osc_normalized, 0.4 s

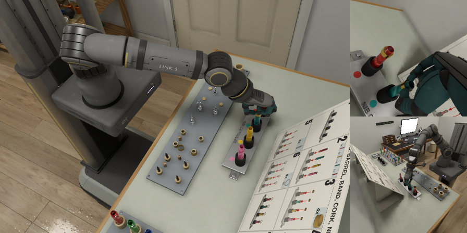R 586 87 926, 0 0 -100, 92 40 0, 6, tips 14 25 90, 15 51 91, 5 37 54. Base. Camera 731 -416 1636, -39 45 -80, 84 53 -12

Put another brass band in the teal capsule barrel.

[0.009, -0.006, 0.033, 0.000, 0.000, 0.000, 0.88, -0.003, -0.024, 0.002, -0.007, 0.015, 0.006, 0.000, 0.000, 0.000, 0.000, 0.000, 0.000]
